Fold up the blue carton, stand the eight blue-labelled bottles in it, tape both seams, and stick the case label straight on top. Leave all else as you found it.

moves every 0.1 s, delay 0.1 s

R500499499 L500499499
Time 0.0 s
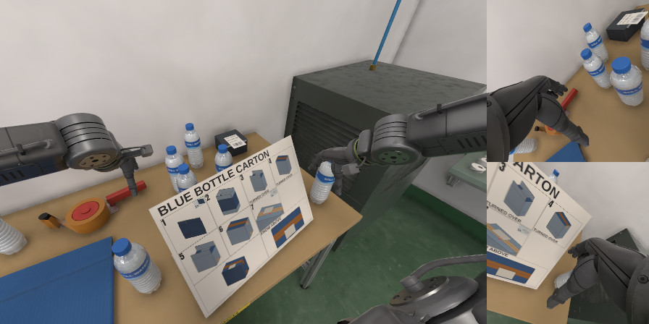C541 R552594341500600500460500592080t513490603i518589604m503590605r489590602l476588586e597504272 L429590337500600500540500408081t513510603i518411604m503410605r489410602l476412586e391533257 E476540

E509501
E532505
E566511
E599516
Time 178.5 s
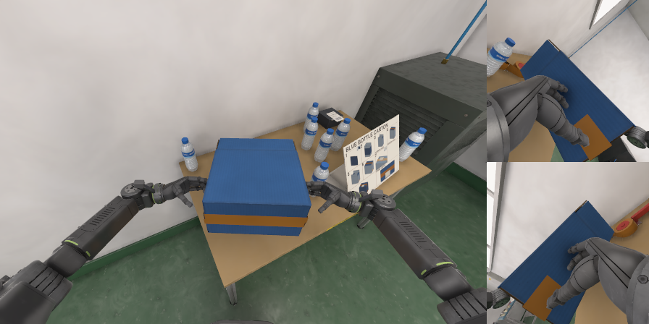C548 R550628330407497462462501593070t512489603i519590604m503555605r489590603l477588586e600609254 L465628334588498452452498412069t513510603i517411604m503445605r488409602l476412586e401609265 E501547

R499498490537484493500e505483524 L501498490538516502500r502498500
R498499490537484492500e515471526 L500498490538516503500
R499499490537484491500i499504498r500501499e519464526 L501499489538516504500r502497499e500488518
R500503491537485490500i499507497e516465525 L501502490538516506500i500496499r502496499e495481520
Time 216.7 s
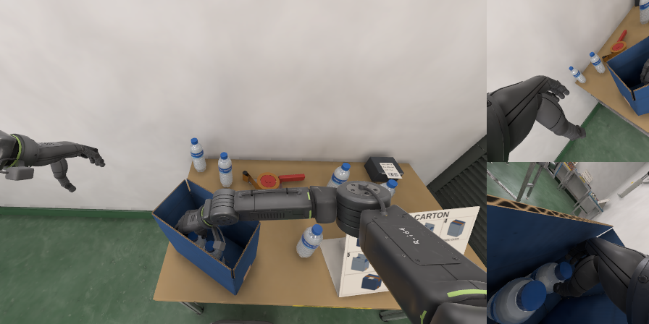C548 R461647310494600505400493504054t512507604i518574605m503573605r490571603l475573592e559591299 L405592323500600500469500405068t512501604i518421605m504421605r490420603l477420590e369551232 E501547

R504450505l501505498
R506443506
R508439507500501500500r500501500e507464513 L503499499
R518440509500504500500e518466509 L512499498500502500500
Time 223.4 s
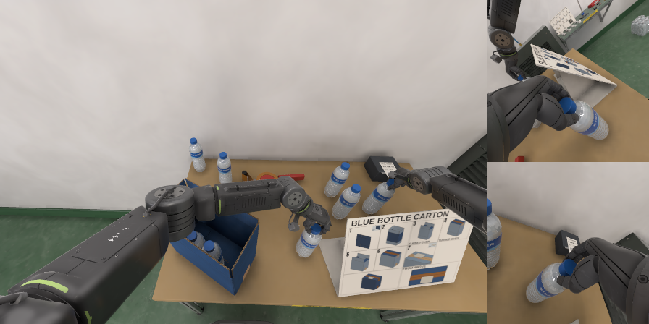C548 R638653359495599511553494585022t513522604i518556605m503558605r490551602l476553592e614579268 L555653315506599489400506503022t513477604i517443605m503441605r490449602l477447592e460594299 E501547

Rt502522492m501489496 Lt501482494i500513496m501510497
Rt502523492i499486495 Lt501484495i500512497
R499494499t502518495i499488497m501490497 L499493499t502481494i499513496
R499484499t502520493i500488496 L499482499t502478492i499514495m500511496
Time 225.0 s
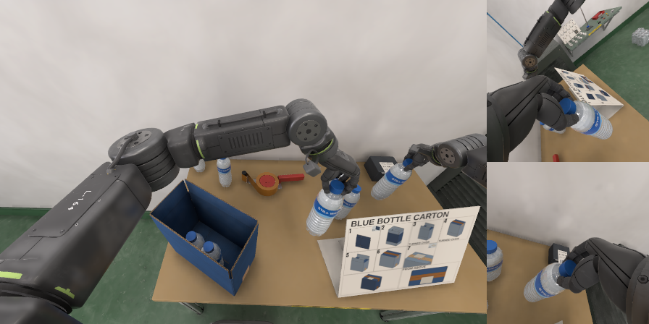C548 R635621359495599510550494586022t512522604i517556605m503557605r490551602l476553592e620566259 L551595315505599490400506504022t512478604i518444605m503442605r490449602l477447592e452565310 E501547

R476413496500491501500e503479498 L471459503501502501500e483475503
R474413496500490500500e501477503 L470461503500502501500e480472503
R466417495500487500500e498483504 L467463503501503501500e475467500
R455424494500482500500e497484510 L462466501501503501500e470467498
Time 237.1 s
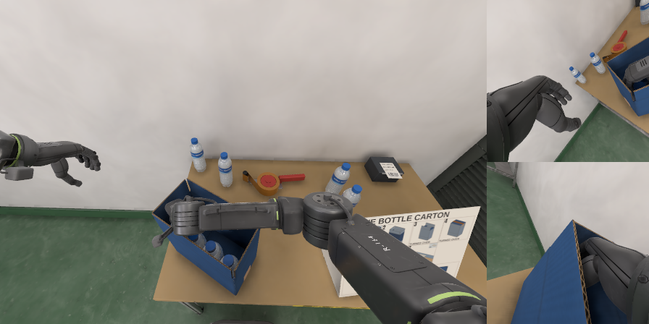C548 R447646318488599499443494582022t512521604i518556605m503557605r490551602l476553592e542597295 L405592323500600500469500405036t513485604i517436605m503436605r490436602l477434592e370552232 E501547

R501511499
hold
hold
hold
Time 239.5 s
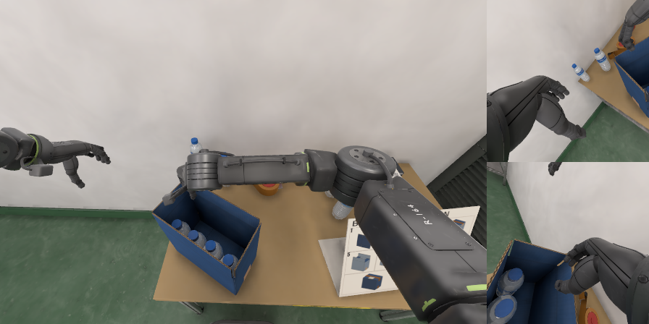C548 R463617331492600502447494584036t512515604i518564605m504564605r490564602l476566592e554574307 L404598331498600502472501404068t513501605i517420606m503420605r490420602l477422591e370553238 E501547

R569517547504509494500 L494532541504494505500
R571518543504509494500 L493533541504494505500
R573518539504509494500 L493533542504493505500
R575519534505509494500 L492535543505493505500
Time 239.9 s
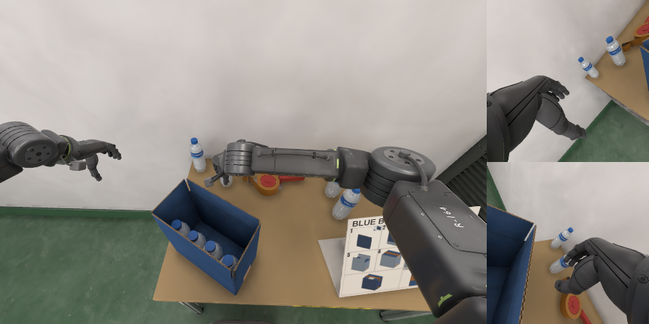C548 R485622347498600507455493589036t512515604i518564605m504564605r490564602l476566592e568573304 L401609345493600505478503402068t513501605i517420606m503420605r490420602l477422591e371557249 E501547

R578519528505509494500 L492535545505493505500
R579520522505509493500 L492537547505493505500e517516542
R581520516505509493500 L492538548505493505500
R581521510505510493500 L492538549505493506500
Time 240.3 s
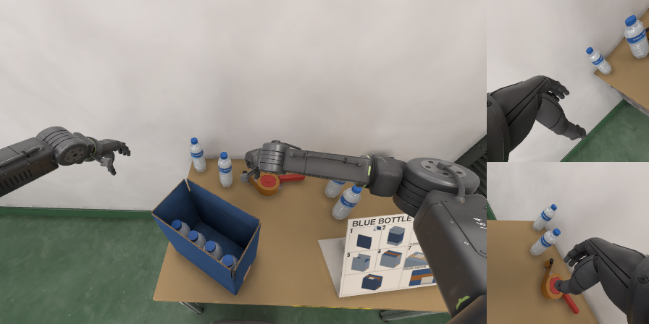C548 R510629357506599512463491593036t512515604i518564605m504564605r490564602l476566592e583574299 L398621360488599508486507401068t513501605i517420606m503420605r490420602l477422591e375562262 E501547

R579521505505510493500 L492538549505493506500
R574521500505510493500 L492537547505493506500
R563518495504508494500e529503476 L493532541505494505500
R549515492503507495500e522501481 L495526533504495504500
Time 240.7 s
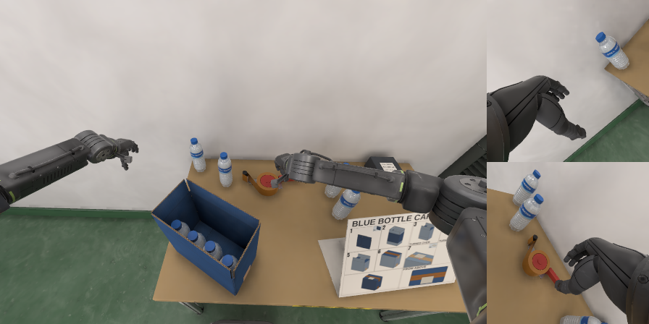C548 R536636359515598516473488596036t512515604i518564605m504564605r490564602l476566592e596576290 L394634377482598511493510401068t513501605i517420606m503420605r490420602l477422591e383569277 E501547

R531509493 L497516520503496503500
hold
L499502502
L500500500
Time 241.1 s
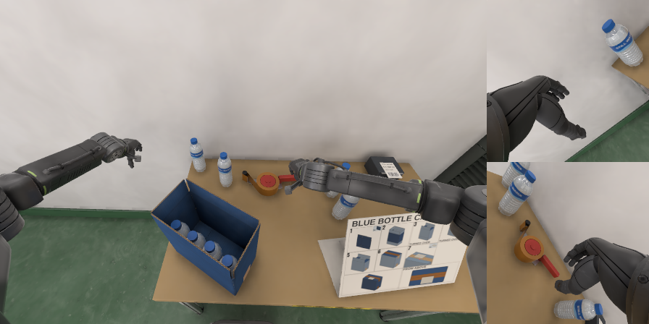C548 R546639357519597517477487596036t512515604i518564605m504564605r490564602l476566592e602576284 L393639384478597513497513401068t513501605i517420606m503420605r490420602l477422591e390574284 E501547

hold
hold
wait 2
R500499500 L500499499
hold
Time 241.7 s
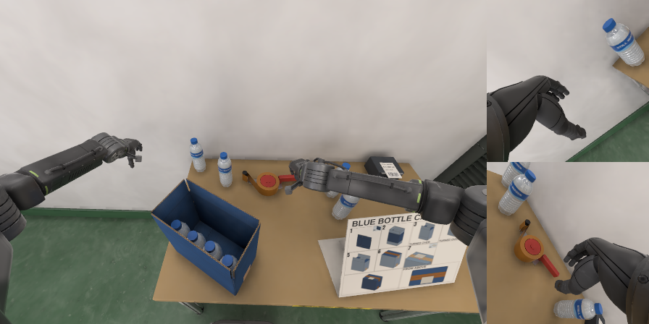C548 R546639357519597517477487597036t512515604i518564605m504564605r490564602l476566592e602576284 L393639384478597513497513401068t513501605i517420606m503420605r490420602l477422591e391574285 E501547

L500499500
R500500499
hold
hold
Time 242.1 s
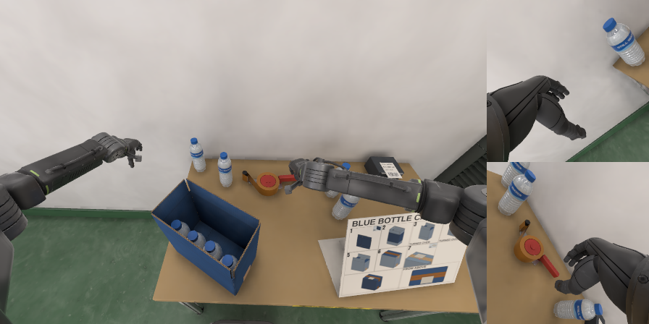C548 R546639357519597517477487597036t512515604i518564605m504564605r490564602l476566592e602576285 L393639384478597513497513401068t513501605i517420606m503420605r490420602l477422591e391574285 E501547

hold
B502500495
B506500482
B512499464
B518498448
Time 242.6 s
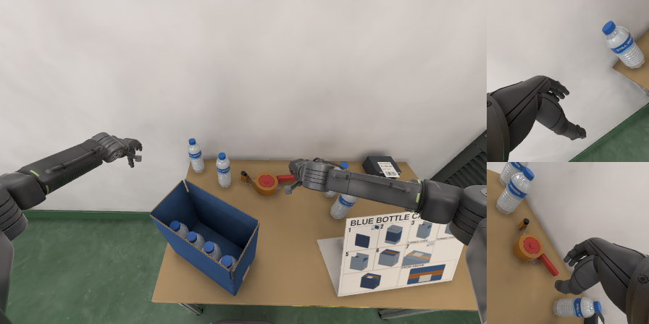C548 R546639358519597517477487597036t512515604i518564605m504564605r490564602l476566592e603577286 L393639385478597514497513401068t513501605i517420606m503420605r490420602l477422591e392574286 E501547

B521498440
B521498439
B519498445
B514499459
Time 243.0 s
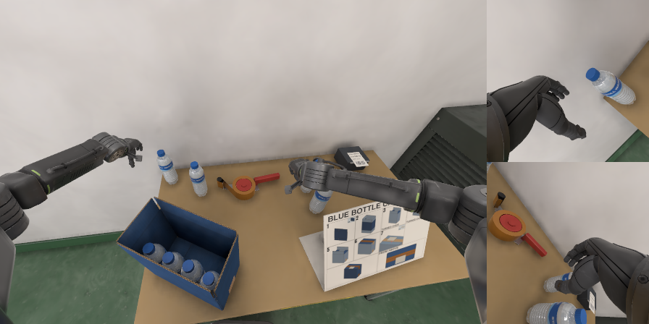C548 R546640357519597517477488597036t512515604i518564605m504564605r490564602l476566592e602577284 L393640384478597513497513401068t513501605i517420606m503420605r490420602l477422591e392574285 E501547

B507500477
hold
hold
hold
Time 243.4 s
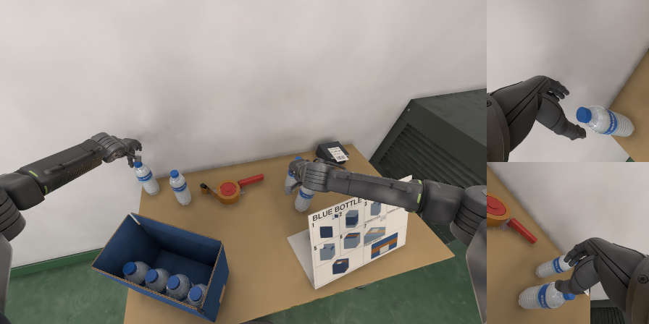C548 R546639357519597517477487597036t512515604i518564605m504564605r490564602l476566592e602576284 L393639384478597513497513401068t513501605i517420606m503420605r490420602l477422591e390574284 E501547

hold
hold
hold
hold
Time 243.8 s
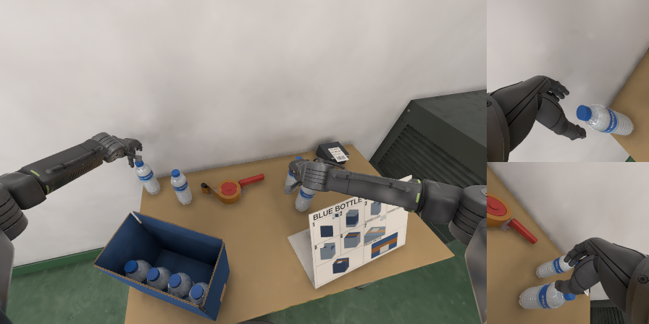C548 R546639357519597517477487597036t512515604i518564605m504564605r490564602l476566592e602577285 L393639384478597513497513401068t513501605i517420606m503420605r490420602l477422591e391574285 E501547

L500498497
hold
hold
hold
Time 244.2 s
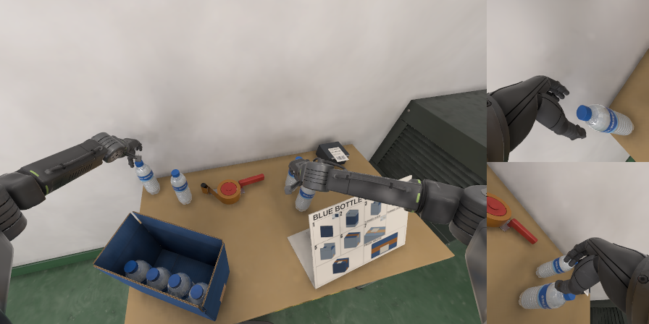C548 R546639357519597517477487597036t512515604i518564605m504564605r490564602l476566592e602577285 L393639384478597513497513401068t513501605i517420606m503420605r490420602l477422591e391574285 E501547

R505500511500497500500t500496500i500504500m500504500r500504500l500504500
R509499524500494500500t500490500i500509500m500509500r500510500l500510500
R515500541500490500500t500486500i500514500m500514500r500515500l501511499
R519500553500487500500t500488500i500511500m500512500l501508498 L500499499
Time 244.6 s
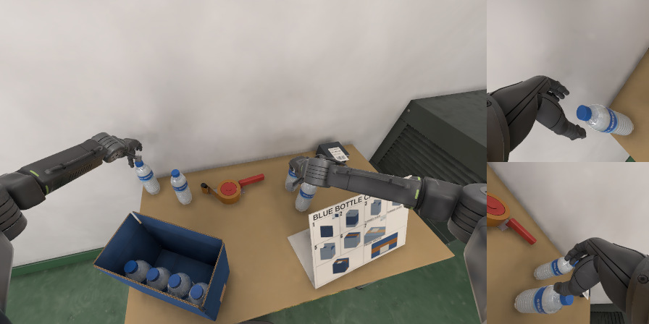C548 R547639362519597518473488596049t512509605i518570605m504570605r490571602l476574592e602576285 L393639384478597513497513401068t513501605i517420606m503420605r490420602l477422591e391574285 E501547

R521499559500486501500l500505498e479488521
R521498559501486501500e473486525
R519497551502488501500i500501500 L500499499
R515496540502491500500
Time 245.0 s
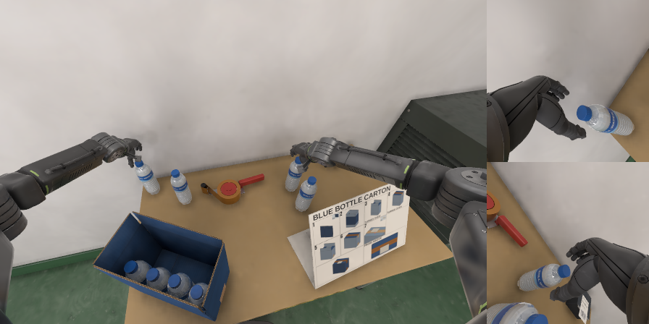C548 R554640381515597519459489590068t512499604i518579605m504580605r490580602l477579590e596573291 L393639384478597513497513401068t513501605i517420606m503420605r490420602l477422591e391574285 E501547

R510495525502495500500
hold
hold
hold
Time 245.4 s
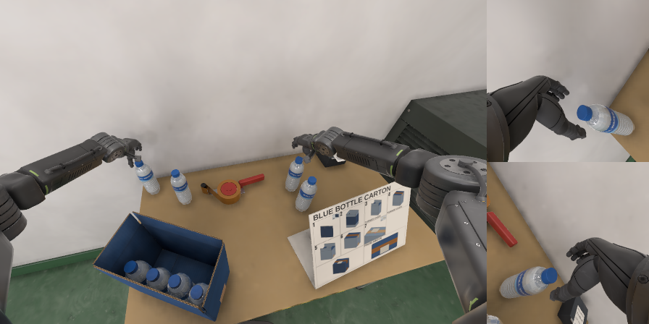C548 R557639389514597521453488588068t512499604i518579605m504580605r490580602l477579590e590570296 L393639384478597513497513401068t513501605i517420606m503420605r490420602l477422591e391574285 E501547

R500500498501500500500
R500500498
hold
hold
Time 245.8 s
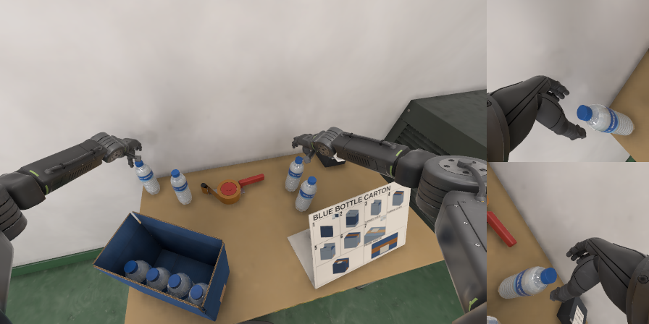C548 R557639389514597522453487587068t512499604i518579605m504580605r490580602l477579590e589571296 L393639384478597513497513401068t513501605i517420606m503420605r490420602l477422591e391574285 E501547

R500508498t501506500i500493500m500494500r500494500l500494502 L499508500t500495500i500504500m500505500r500505500l500505501
R500517497t501511500i500488500m500488500r500489500l500489501 L497517502t500489500i500510500m500511500r500510500l500511501
R500525497t500512500i500487500m500488500r500488500l500488501 L497525503t500488500i500511500m500512500r500511500l499512500
R501527498t500512500i500487500m500488500r500488500l500491499 L498528502t500489500i500510500m500512500r500511500l499508499
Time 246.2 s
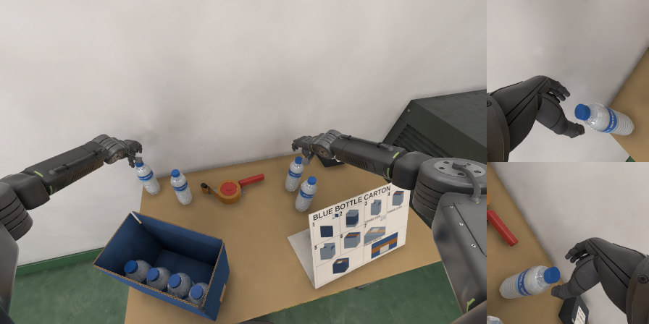C548 R557643389514597522453487587052t513506605i518570605m504571605r490572602l477569593e589572296 L392643385478597513497513401054t513494605i517427606m503428606r490427602l478432593e392575286 E501547

R500527498t500511500i500488500m500488500r500488500l500490500 L499527500t500490500i500511500m500512500r500512500l499508499
R500524498t500510500i500489500m500488500r500488500l500496500 L500524498t500490500i500512500m500513500r500512500l500505500
R500516498t500509500i500495500m500495500r500495500l500495500 L501516498t500490500m500506500r500506500l500505500
Rt500499500i500499500m499500500r500496500l500496500 Lt500496500i500507500m500501500r500505500l500503500
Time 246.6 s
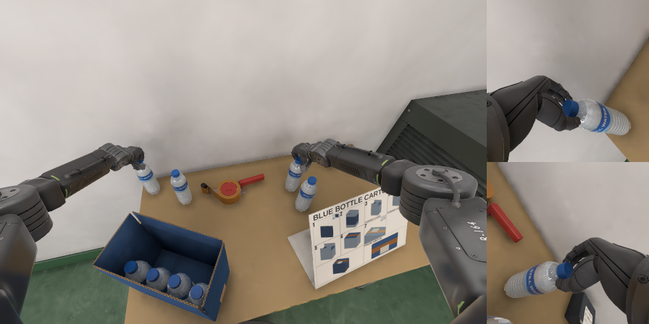C548 R557651389514597522453487587027t512518605i518558606m504558605r490557602l477560592e585577297 L391651386478597513497513401028t513482605i517441606m503442606r490442603l477441592e397580288 E501547

R501504497t501512497i499493498m500497499r500496500l500495500 Lt501494499i500505499m500503499r500506500l500505500
Rt503525491i499485495m500492497 Lt502481494i500513496m501508497
Rt504535485i499480493m501489496r500498500 Lt504469487i500519493m501512495
Rt504532486i499480493m501488496
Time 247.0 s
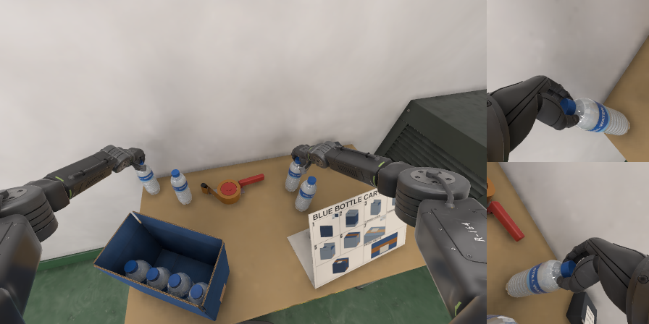C548 R557653390514597522453487587023t512522604i518557605m503559605r490553602l477555592e583579297 L391653386478597514497513401023t512478604i518443606m503443605r490448603l477446592e398581289 E501547

Rt505532486i499477492m501486495r500498500l500497500 Lt504470487i499520493m501514495r500503500l500503500
Rt505531486 Lt504472488
Rt505529487i499478492 Lt504475490i497519494
Rt504528489i499480493 Lt504477492i497517495m500513496
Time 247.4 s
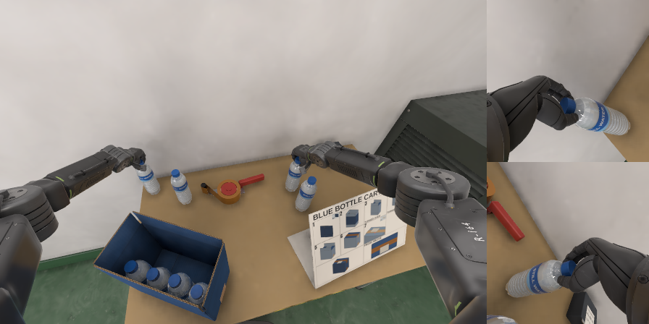C548 R557653390514597522453487587022t512523604i517556605m503558605r490551602l477552592e583579297 L391653386478597513497513401021t512476604i520443606m504442606r490450603l477449592e398581289 E501547

Rt504525490i500482494m500488496 Lt504480493i498515495m500512496
Rt504523491i501483494 Lt504482494i499514496m500509497
Rt504521493i500484495m500489497 Lt503485496i499512497
Rt503520493i499485495 Lt503487496i499511497
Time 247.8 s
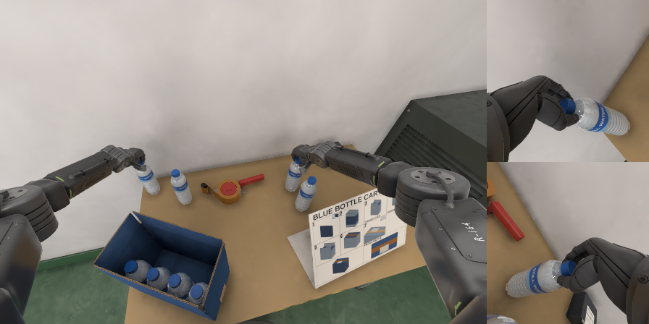C548 R557653390514597522453487587022t512523604i518556605m503558605r490551602l477552592e583579297 L391653386478597513497513401022t512478604i518443606m503443606r490451603l477449592e398581289 E501547

Rt503519494i499486496m501491497
Rt503518495
R500493498t502517495i499487496 L501494498t503483495i499512496m501509497
R500482498 L501482498t503479494i499514496
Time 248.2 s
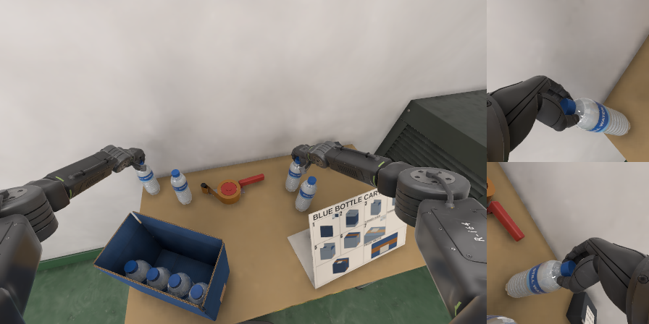C548 R557653390514597522453487587022t512522604i518556605m503557606r490551602l477552592e583579297 L391653386478597513497513401022t513479604i518443606m503444606r490451603l477449592e398581289 E501547

R500465498m501492497e514478500 L501465499t503478493m501510497
R500446498i499489496 L501445499i500514496
R501432496 L501430496t501479493m500508497
R501421495i500489497 L501420496t500481494i500512496e481465492
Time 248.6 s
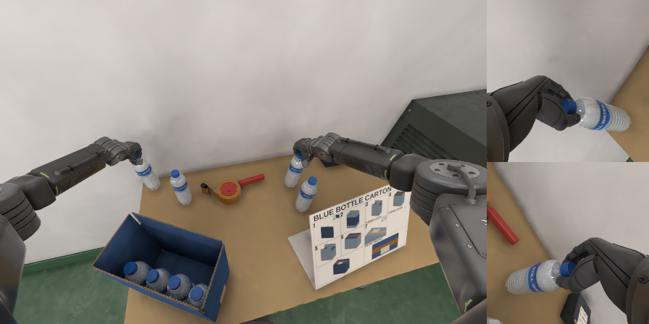C548 R557642389514597522453487587023t513521604i517555605m503557605r490551602l477552592e588573295 L392642385478597513497513401022t515479604i518444606m503445606r490451603l477449592e394577285 E501547

R500416496t501520494 L501416496t499483495i499511497m500507497e484464494
R500415497t501521493i500488496 L501416497t499485496i499510497m501506498e488466496
R499417496 L505417494500503500500e489469494
R498420493500498500500t501520494 L512418488500508500500t499486497i499509498e488470490
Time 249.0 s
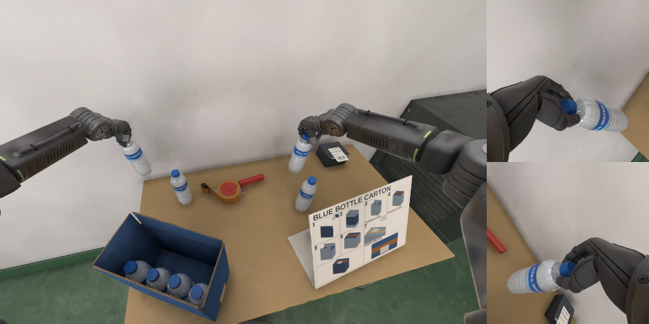C548 R557616389514596522453487587022t513521604i519555605m503557605r490551602l477552592e595560294 L391616385478597514497513401023t514479604i518444606m503445606r490451603l477449592e387566283 E501547

R495430487500497500500 L524426475500516500500
R493447480500495500500 L538439460500527500500t499486497i499508498
R490462475500494501500 L550453448500535500500t499487497m500505498
R489472472500494501500e510486491 L556462442500540500500t500488497i500507498
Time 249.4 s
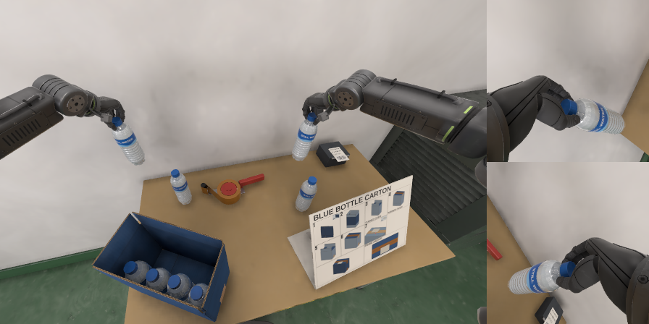C548 R555595385514596523450487586022t513521604i519555605m503557605r490551602l477552592e599550291 L400594377480596518478513403023t513480605i518444606m503445606r490451603l477449592e382557276 E501547

R488477472499494500500 L559467440499542499500
R488479472500493500500 L560468440499543499500t500489497m501505498
R488480472500493500500 L560469440499543499500i499506498
R489480472500493500500 L560469440499543499500t500487497
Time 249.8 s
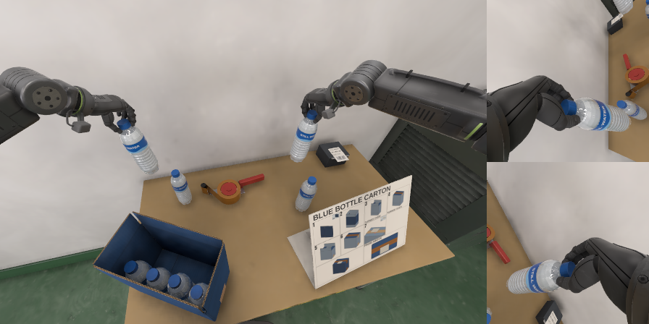C548 R551588377512596523444487582022t513521604i519555605m504557605r490551602l477552592e603546288 L419584359490596525437513424023t513481605i518444606m503445606r490451603l477449592e376555266 E501547

R488480472499493501500 L560469440499543499500t500484496i499508498
R488480472499493501500 L559468440499543499500t501481494i499510497m500506497
R488480472500493500500 L559468440499543499500t501480494m500507497
R488480472500493500500 L559469440499543499500
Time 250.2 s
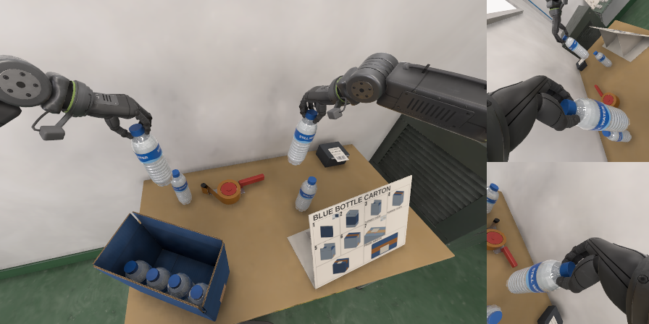C548 R547583369510597524438487577022t513521604i519555605m504557605r490551602l477552592e606544284 L438574340502597526409512461023t513480604i518444606m503444605r490451603l477449592e374553262 E501547

R488480472500494500500 L559469440500544499500i500511496m501508497e511492523
R488480473500494500500 L560470441499544499500e515489530
R489480473500494500500 L559470442499543499500
R489481474499493500500e504491493 L557471444499541500500
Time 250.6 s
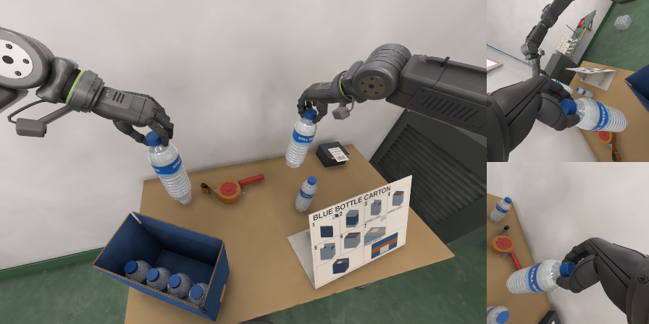C548 R543576360508596525433487573022t513521604i519555605m504557605r490551602l477552592e609542281 L457565321514597522401513508023t513479604i518444605m504444605r490451603l477449592e377551268 E501547

R491483476499494501500 L551473449499537499500t500480494i499512497
R492485480500495501500 L542477457499531499500t501479493
R494489485500497500500 L530483469499522499500
R496493491500498500500 L516490481t501480494
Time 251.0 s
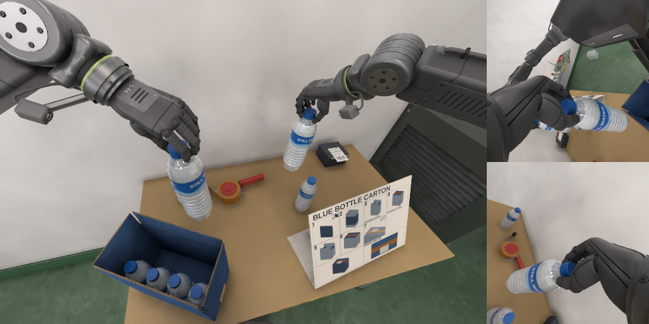C548 R539572353506597525428487568022t513521604i519555605m504557605r490551602l477552592e610540278 L473557306521597514412512546022t513479604i519444605m504444605r490451603l477449592e384547280 E501547

Lt501481495i498511497
L501497496500502499500t500483495
Li499510497m500507497
Lt500484496m500507498
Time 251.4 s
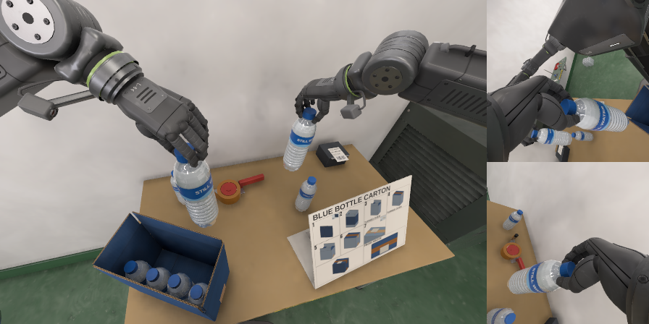C548 R539571352506597525427487567022t513521604i519555605m504557605r490551602l477552592e610539278 L476556303523597512416513552023t513479604i517444606m504444606r490451603l477449592e387546284 E501547

Li499509497
Lt501485496
R499497497 L500499497i499508498
Lt501485496
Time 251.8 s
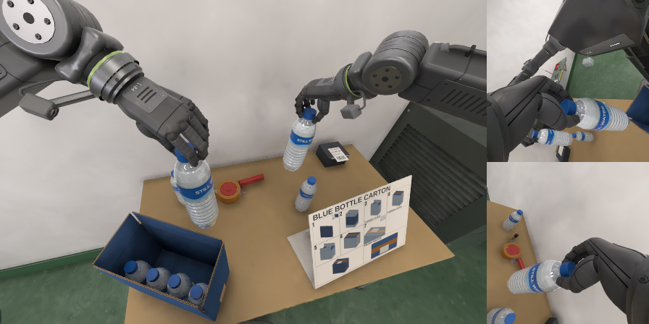C548 R539571352506597525427487567022t513521604i519555605m504557605r490551602l477552592e610539278 L476556303523597512416513553023t513480604i517444605m503445606r490451603l477449592e387546284 E501547

R499497497 L499499497
L499498497t500484495i500510497
hold
hold
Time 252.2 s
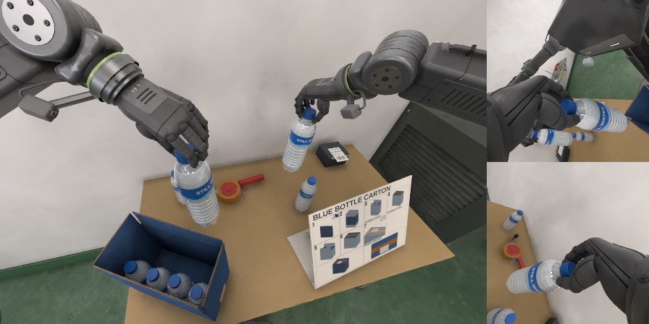C548 R538571352506597525427487567022t513521604i519555605m504557605r490551602l477552592e610539278 L476556302523597512416513552023t513480604i518444606m503445606r490451603l477449592e387547284 E501547

Rt503520494i498489497m500491497 Lt500482495m501507497
Lt500481495i499511497m501508497
B499501500
B491506499
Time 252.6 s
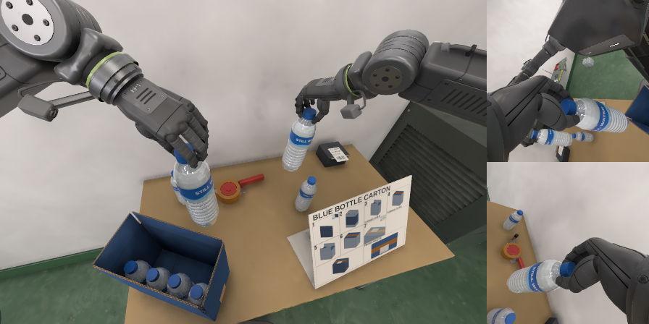C548 R538571352506597525427487567022t514521604i517555605m503556605r490551602l477552592e610539278 L476556302523597512416513552023t513480604i518444605m504445606r490451603l477449592e387547284 E501547

Rt500519495m501492497 Lt501482495i499510497m500507497 B478515499
B467522498
Rt500518495i500489497m501493497 Lt501484496i499509498 B464525498
Rt500518495i500490497 B468522498
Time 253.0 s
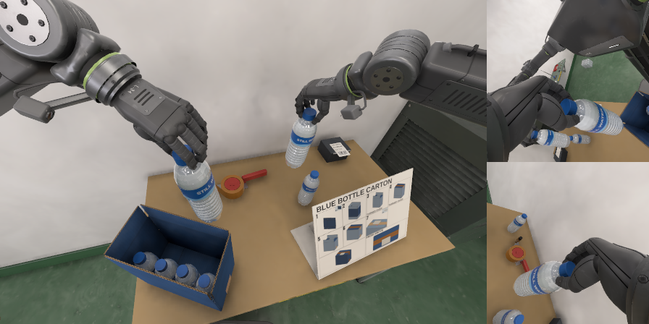C548 R538571351506597525427487567023t514520605i517555605m503556605r490551602l477552592e610539278 L476556301523597512416513552023t513480604i518444606m503445605r490451603l477449592e386546283 E501547

Rt500517495 B478515499
Ri499491497 Lt500485496i499508497m501506498
Lt499486497
Rt500518495i499490497
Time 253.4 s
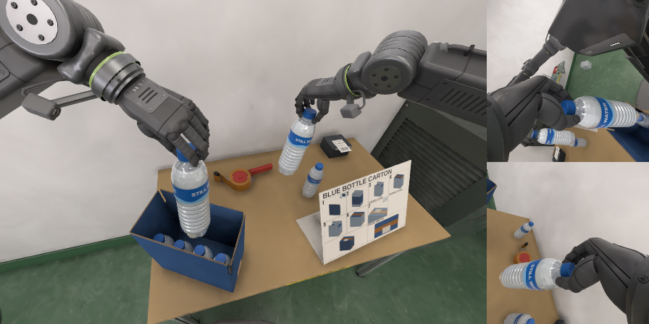C547 R539570353506596526427487567023t514520605i518555605m504557605r490551602l477552592e612540281 L477556304523596513416514553023t513480604i518444606m503444606r490451603l477449592e390547287 E501547

Rt500520494 Lt500484496i500509498
Ri499489497m501492497 Lt501481494i500510497m500507497
hold
Lt502483495
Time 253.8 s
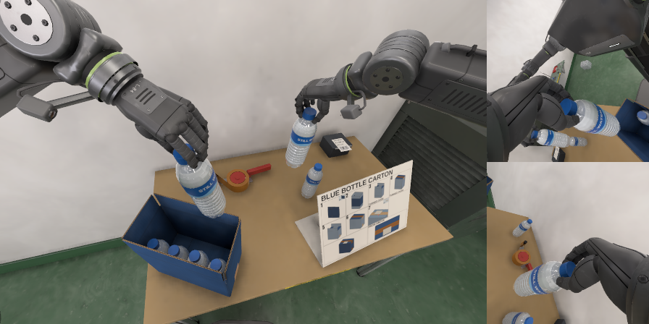C548 R538571351506597525427487567023t512520604i518555605m504557605r490551602l477552592e610539277 L476556302523597512416513552023t512480604i518444605m503444606r490451603l477449592e386546283 E501547

Lt502483495m501508497
Lt501481495i499511497
Lt501480494
hold
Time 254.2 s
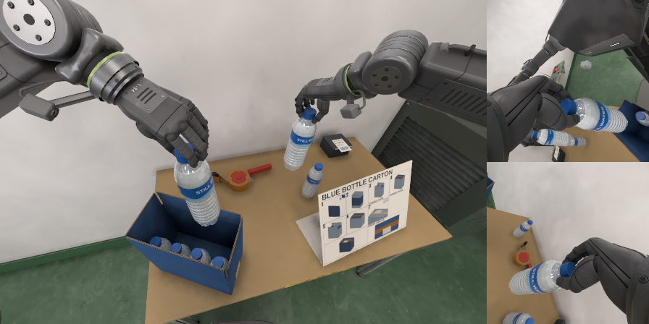C548 R539571352506597525427487567023t512521604i517555605m504557605r490551602l477552592e610539278 L476556303523597512416513552023t513479604i518444605m504444606r490451603l477449592e387547284 E501547

Rt501518495i500490497 Lt501482495
Li499511497
hold
Lt501483495i499510497
